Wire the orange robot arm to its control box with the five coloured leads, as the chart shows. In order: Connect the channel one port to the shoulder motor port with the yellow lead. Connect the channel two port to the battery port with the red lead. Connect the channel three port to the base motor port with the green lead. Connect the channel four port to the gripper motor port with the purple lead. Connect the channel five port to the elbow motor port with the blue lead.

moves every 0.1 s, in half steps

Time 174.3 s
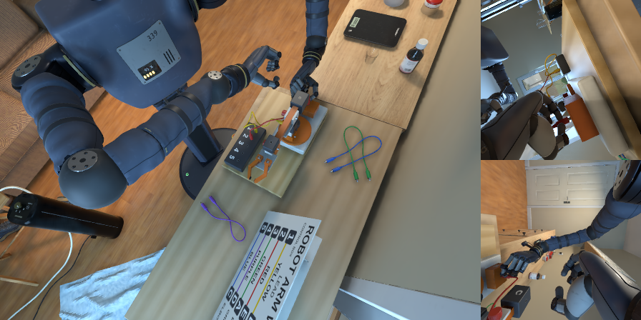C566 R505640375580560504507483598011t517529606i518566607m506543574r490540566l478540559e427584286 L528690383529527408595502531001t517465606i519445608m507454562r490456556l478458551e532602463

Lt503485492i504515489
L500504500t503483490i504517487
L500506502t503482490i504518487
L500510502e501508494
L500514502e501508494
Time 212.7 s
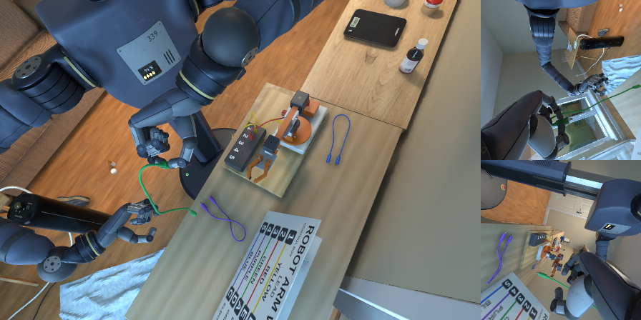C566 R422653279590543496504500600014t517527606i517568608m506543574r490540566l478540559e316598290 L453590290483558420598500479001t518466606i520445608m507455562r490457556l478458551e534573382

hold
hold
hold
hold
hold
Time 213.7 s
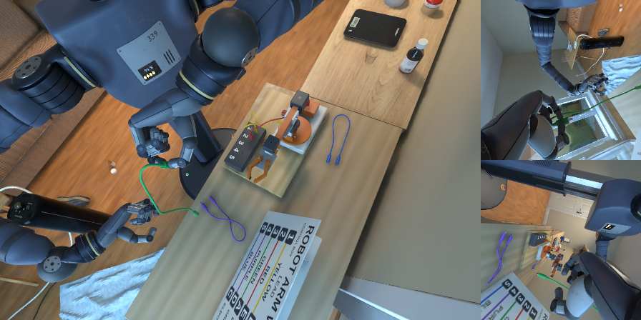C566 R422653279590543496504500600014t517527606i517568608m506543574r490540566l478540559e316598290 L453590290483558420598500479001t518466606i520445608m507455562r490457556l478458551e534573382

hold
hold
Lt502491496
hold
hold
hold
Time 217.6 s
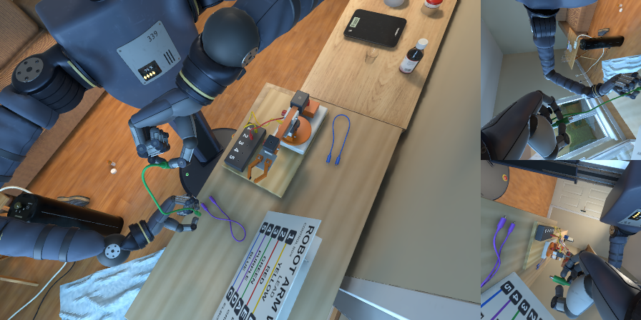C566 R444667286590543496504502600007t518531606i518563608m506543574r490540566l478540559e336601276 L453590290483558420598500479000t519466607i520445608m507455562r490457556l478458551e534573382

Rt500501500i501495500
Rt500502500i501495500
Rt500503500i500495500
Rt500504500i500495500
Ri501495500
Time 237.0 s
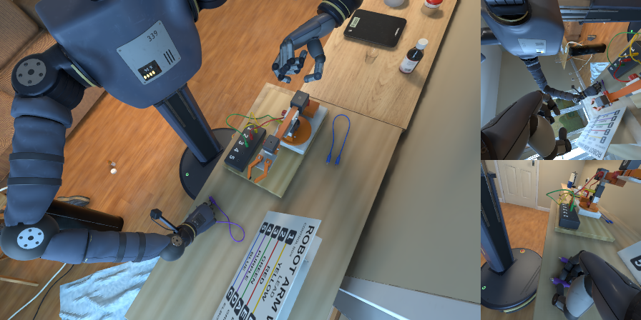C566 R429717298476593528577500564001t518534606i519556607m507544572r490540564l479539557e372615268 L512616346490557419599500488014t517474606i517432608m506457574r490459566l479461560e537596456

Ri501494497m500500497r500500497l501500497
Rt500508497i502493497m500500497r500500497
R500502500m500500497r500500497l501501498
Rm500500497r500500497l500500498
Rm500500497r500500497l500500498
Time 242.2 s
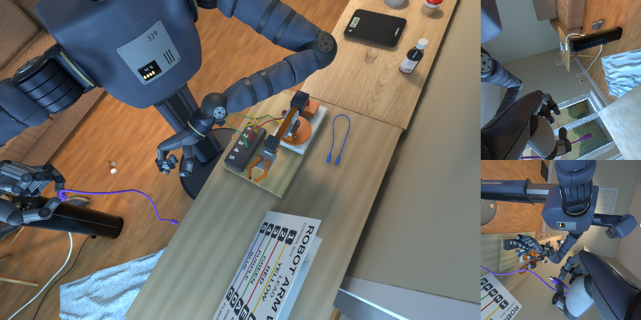C566 R409590282582558497503500600001t518534607i520555609m507545562r490543556l478542551e313594294 L428653309481543411598500479014t517474606i517432608m506457574r490459566l479461560e530632384

hold
hold
hold
hold
hold
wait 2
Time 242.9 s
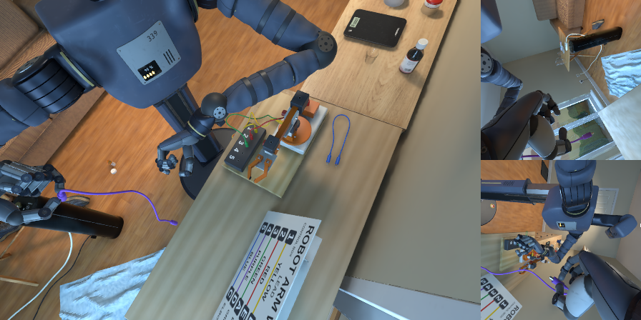C566 R409590282582558497503500600001t518534607i520555609m507545562r490543556l478542551e313594294 L428653309481543411598500479014t517474606i517432608m506457574r490459566l479461560e530632384

hold
hold
hold
hold
hold
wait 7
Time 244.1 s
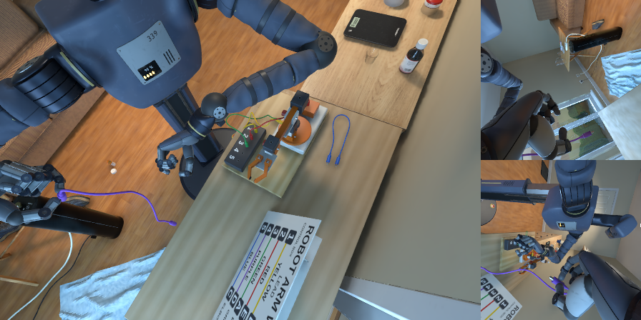C566 R409590282582558497503500600001t518534607i520555609m507545562r490543556l478542551e313594294 L428653309481543411598500479014t517474606i517432608m506457574r490459566l479461560e530632384

hold
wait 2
L499506492
L498512482
L496522465
L493530453
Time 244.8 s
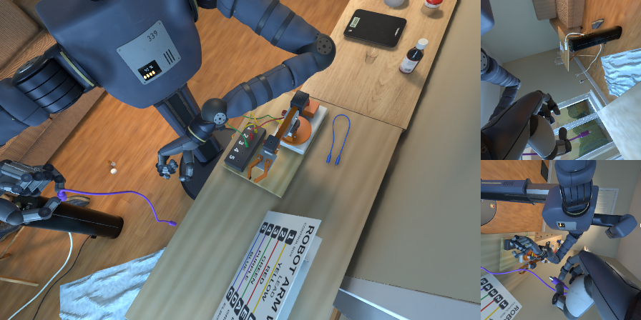C566 R409590282582558497503500600001t518534607i520555609m507545562r490543556l478542551e313594294 L428655307481543412598500479014t517474606i517432608m506457574r490459566l479461560e528633382

L493536439502500498500
L494540433
R500500500 L493536435e476480449
L492530443
L492518449
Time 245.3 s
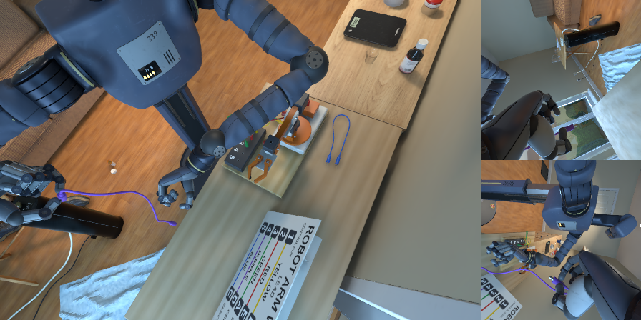C566 R409590282581558497504500600001t518534607i520555609m507545562r490543556l478542551e313594294 L425666288481544412598499479014t517474606i517432608m506457574r490459566l479461560e522629369

L493508457
L494504465
L495500471
L496500479
L497500488
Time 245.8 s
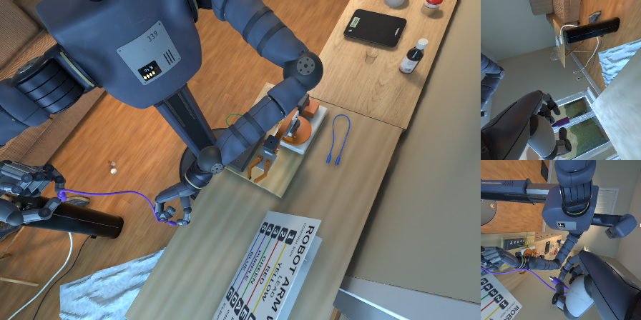C566 R409590282582558497503500600001t518534607i520555609m507545562r490543556l478542551e313594294 L424667279482544412598499479014t517474606i517432608m506457574r490459566l479461560e517625362

L498500496
hold
hold
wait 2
Lt501495500i501505500
hold
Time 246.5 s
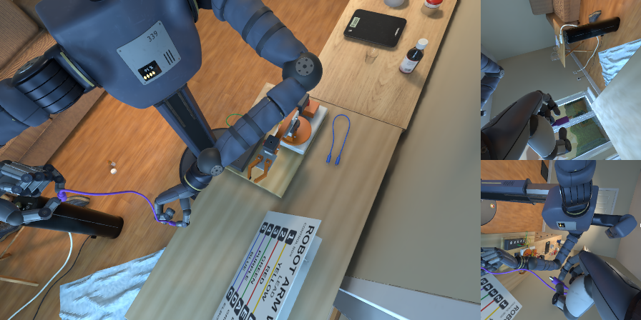C566 R409590282582558497503500600001t518534607i520555609m507545562r490543556l478542551e313594294 L424667278481544412598499479013t517473607i517433608m506457574r490459566l479461560e517624361

Lt500496500i500505500
Li500505500
Lt500499500i501505500
Lt500498500i501505500
Lt500497500i501505500
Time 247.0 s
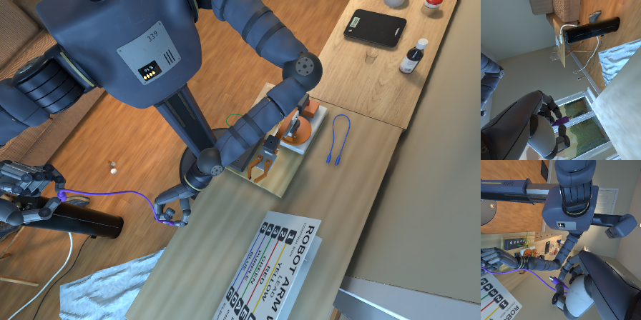C566 R409590282582558497503500600001t518534607i520555609m507545562r490543556l478542551e313594294 L424667278481544412598499479004t518468607i519441608m506457574r490459566l479461560e517624361

Lt500497500i500505500
Lt500501499i500501499
Lt501495497i501506496m500500499r500500499l500499499
Lt501489494i502511493m500500497r500500497l500500497
Lt502485492i503513491l501500497
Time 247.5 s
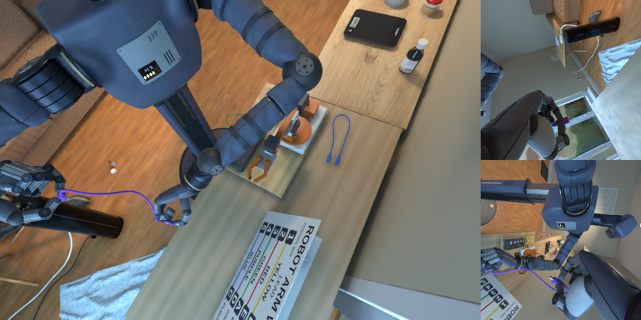C566 R409590282582558497503500600001t518534607i520555609m507545562r490543556l478542551e313594294 L424667278482544412598499479000t518466606i519445607m506457572r490459565l479461558e517624361

Lm500500497r500500497l501500497
Lt502485493i503514492m500500497r500500497l501499497
Lm500500497
Lm500500497r500500497l500500498
Lt502486492i503514491m500500497l500500498
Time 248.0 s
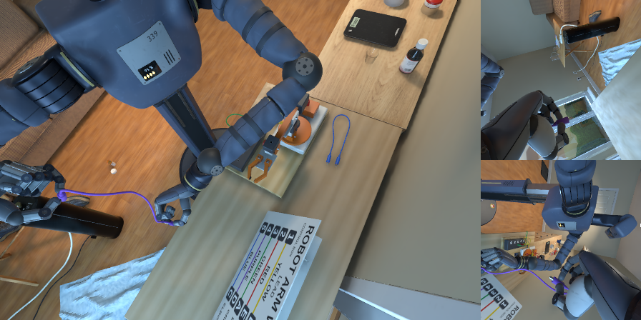C566 R409590282582558497503500600001t518534607i520555609m507545562r490543556l478542551e313594294 L424667278482544412598499479000t518465606i519445608m506457568r490459561l479460554e517624361

R504504498 L500494502m500500497r500499497l500500498
R511510495 L499486508
R519518488500500498500 L496472514502500498500m500499498l500499499
R530528481500500496500 L496456520r499499498e512478501
R541540475500500496500 L495440526504500500500e516472504
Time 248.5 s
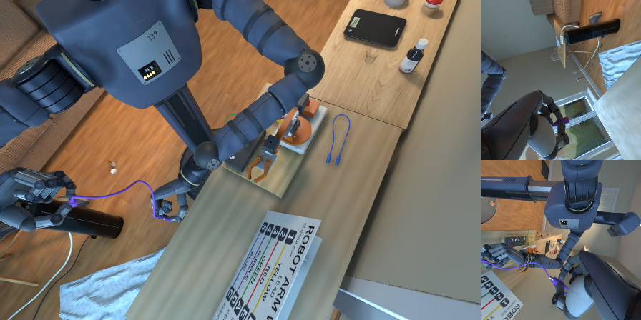C566 R414594279582557497503500600001t518534607i520555609m507545562r490543556l478542551e314594292 L423661281482545412598499479000t518465606i519445608m506456564r490458557l479459552e519622362

R554550468500502496500 L492426533504500500500m500499499r499499499l500499499e519468506
R560560465501502494500 L491414541506500499500e520460504
R564570465499500494500t501510494 L491402545506500499500e516450500
R560578471499500494500t501512493i500491495 L493396545506502499500e516440500
R552584482499500492500t502513492i501490494 L495394542506502499500e516426500
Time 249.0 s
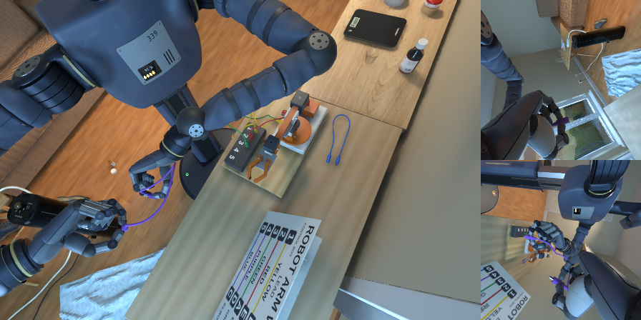C566 R430611270585553497503500600001t518534607i519555609m507545562r490543556l478542551e323593284 L421637292482549415598499479000t518465606i519445608m506455563r490458556l478458551e524610363

R541588495499502492500t502514491i502488493e520508484 L504396533506500499500e516410502
R529594507499502494500t502516490i503487492e513510489 L513398524506500501500e519404514
R520598516499500494500t502516490i501485490 L525400511506500501500
R513606528501500494500 L536400500506500499500
R507602531501502494500 L546406489506500499500
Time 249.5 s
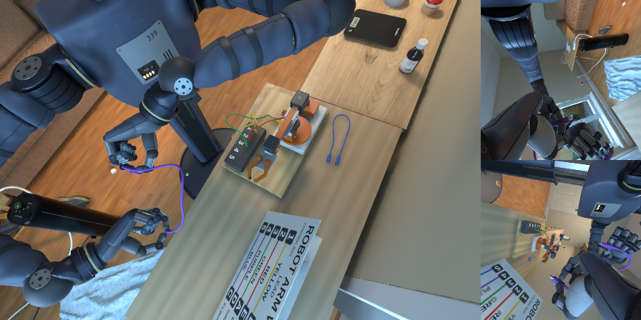C566 R438638272588547497504499600000t519535606i518556610m507545562r490543556l478542551e327598281 L426610297483554418598499479000t518465606i519445608m506455563r490458556l478458551e528586367

R503594530499500494500 L548416483
R503580527499500494500 L546430481504500500500
R503566523t501512494i503488492 L540444484504500500500
R502550516500500498500t500507496i502492494 L530458487504500498500
R501534512500500498500 L519472490
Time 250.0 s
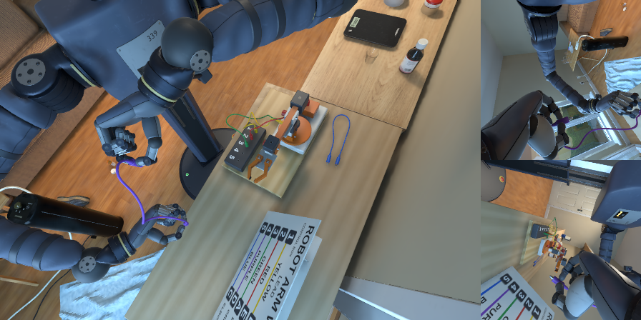C566 R439658279590543497504500600000t519535606i518556610m507545562r490543556l478542551e329604280 L438592293483557420598500479000t518465606i519445608m506455563r490458556l478458551e530581371

R499520506 L509484495
L504494500
R500500502 L502498500
hold
hold
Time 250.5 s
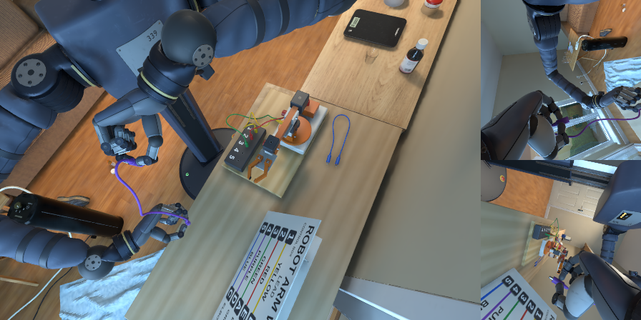C566 R439661280591542496504500600001t519534606i519556609m507545562r490543556l478542551e329605280 L439590292483558420598499479000t518465606i519445608m506455563r490458556l478458551e530581371

hold
Rt500504498i501496498
Rt500501500i500499500
Rt500498500i500502500
Rt500497500i499503500
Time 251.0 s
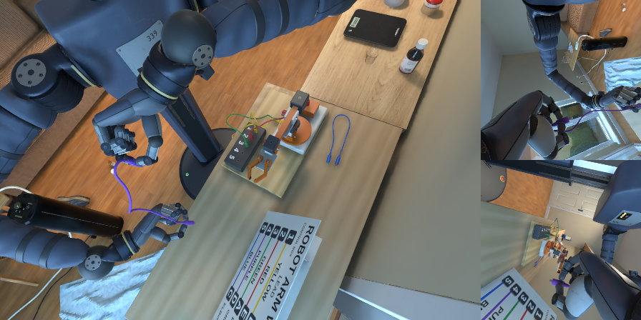C566 R439661280591542496504500600002t519533606i519557609m507545562r490543556l478542551e329605280 L439590292483558420598499479000t518465606i519445608m506455563r490458556l478458551e530581371

Rt500495500i499505500
Rt499491500i499511499m500499504r500499502l500499501
Rt499495500i499509499m500498507r500498506l501498505
Rm500498507r500499505l501497505
Rt499500500m499500506r500499503l500499504
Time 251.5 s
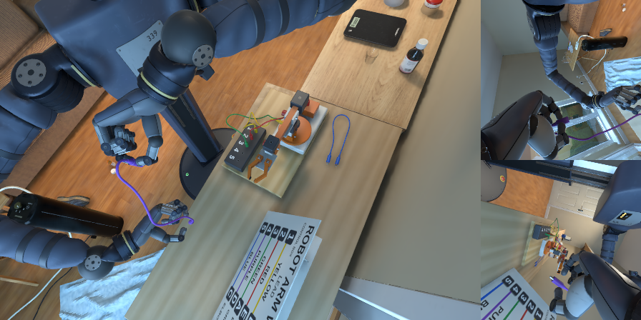C566 R439661280591542496504500600014t518526606i518568608m507542570r490541561l479540555e329605280 L439590292483558420598499479000t518465606i519445608m506455563r490458556l478458551e530581371

Rm499501505r500500502l500500503
Rr500500502
Rr500500502
Rr500500502l500500501
Rr500500502
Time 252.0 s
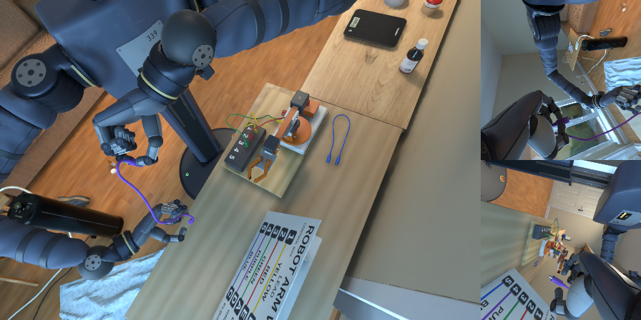C566 R439661280591542496504500600015t517526606i517568608m506543574r490541564l478540558e329605280 L439590292483558420598499479000t518465606i519445608m506455563r490458556l478458551e530581371

R498500500r500500502l501500501
R494500501
R486500500r500499501l501499501
R478500501l500499501
R470500501
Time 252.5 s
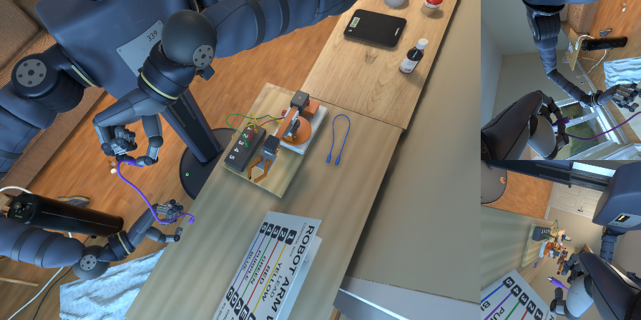C566 R435661280591542496504500600015t517526606i517568608m506543574r490540566l479539560e327604282 L439590292483558420598500479000t518465606i519445608m506455563r490458556l478458551e530581371

R460500501
R451500502
R447500502
R447498502
R454498501
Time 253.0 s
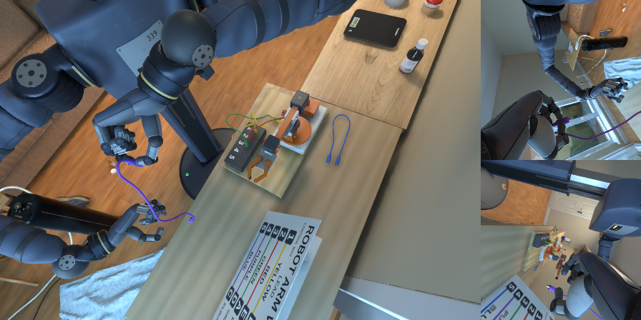C566 R422661280591542496504500600015t517526606i517568608m506543574r490540566l479539560e318601289 L439590292483558420598499479000t518465606i519445608m506455563r490458556l478458551e530581371

R464500502
R473502503
R482500500
R492500499
Lt501486492i503515490r500499500
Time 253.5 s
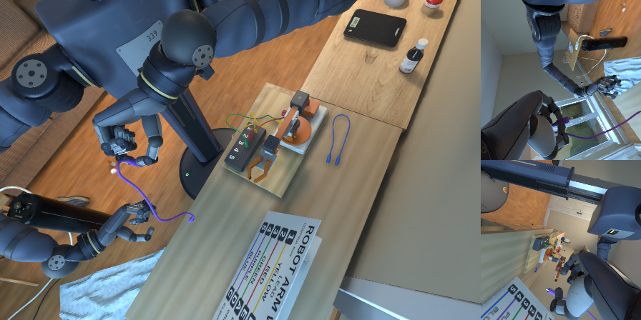C566 R416661281591542496504500600015t517526606i517568608m506543574r490540566l479539560e315600292 L439590292483558420598499479000t518465606i519445608m506455563r490458556l478458551e530581371

hold
hold
hold
R508492503499502508500
R517484506496504516500
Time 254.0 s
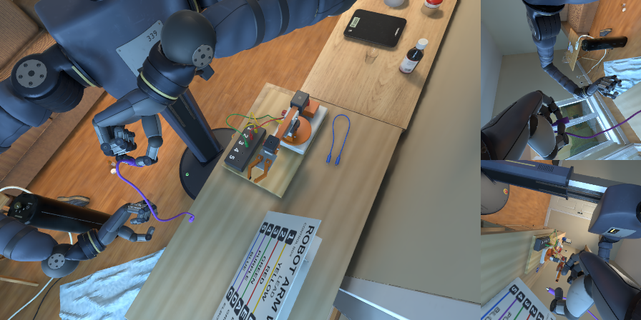C566 R417660281589546495505500600015t517526606i517568608m506543574r490540566l479539560e315600292 L439590292483558420598499479000t517465606i519445608m506455563r490457556l478458551e530581371

R533474512495506530500
R544466517493508541500
R550462518493510545500
R549462516493512543500
R537470510494512534500e541486462
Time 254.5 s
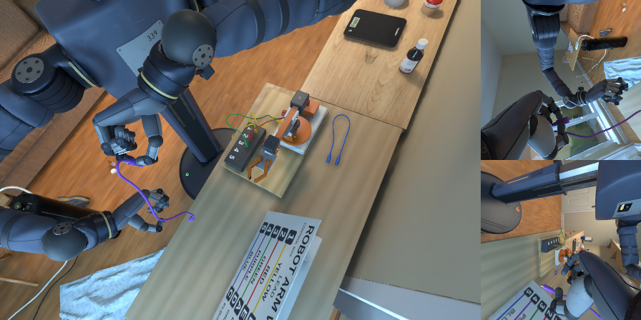C566 R427653284568572486511509599015t517526606i517568608m506543574r490540566l479539560e321599286 L439590292483558420598499479000t517465606i519445608m506455563r490457556l478458551e530581371

R521482506495508524500
R509492505 L498500502
hold
hold
hold
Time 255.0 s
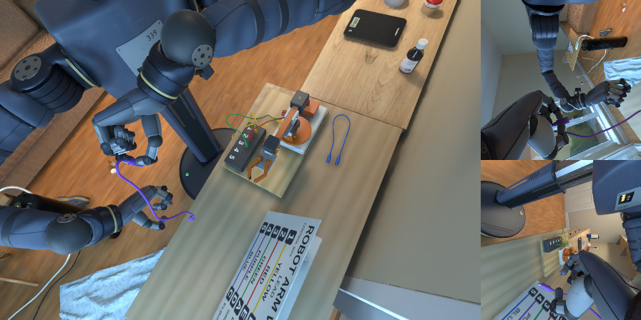C566 R430651285559578482513512598015t517526606i517568608m506543574r490540566l479539560e325597283 L439590292483558420598499479000t517465606i519445608m506455563r490457556l478458551e530581371

R502510498500500496500
R506522499501500492500
R512532497501500488500
R521538494500500486500
R529538493500500486500
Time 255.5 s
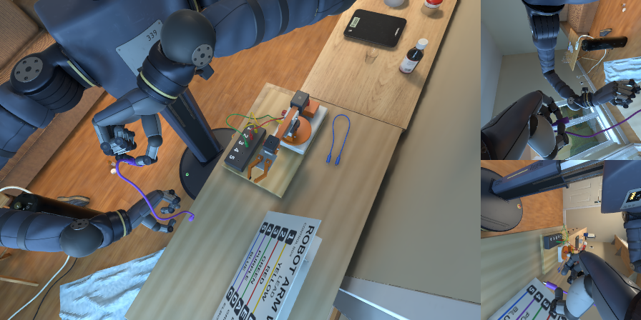C566 R434658284567573483514511598015t517526606i517568608m506543574r490540566l479539560e326599282 L439590292483558420598499479000t517465606i519445608m506455563r490457556l478458551e530581371

R533534494501500490500
R531526495
R527516497
R518510498
R510506497
